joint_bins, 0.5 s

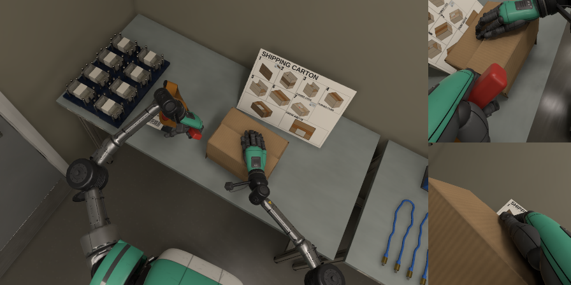R joints 80 31 -82 97 6 -40 74, 643 45 980, 57 29 -77, 68 35 64, 0, tips 39 97 91, 22 111 122, 4 114 124, -13 111 119, -30 106 101. L joints 97 53 -67 81 104 -91 -9, 533 240 1065, -33 -1 -94, -68 69 23, 48, tips -15 28 107, 20 -35 72, 5 -36 68, -8 -30 66, -27 -62 112. Torso joints 230. Base. Camera 96 20 2122, 41 12 -91, 44 -90 8

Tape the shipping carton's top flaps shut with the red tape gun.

128 128 128 128 128 128 128 0 128 128 128 128 128 128 128 128 128 128 128 128 128 128 128 129 123 142 110 142 143 156 126 131 126 131 128 127 127 128 128 128 128 128 128 128 128 128 128 128 128 128
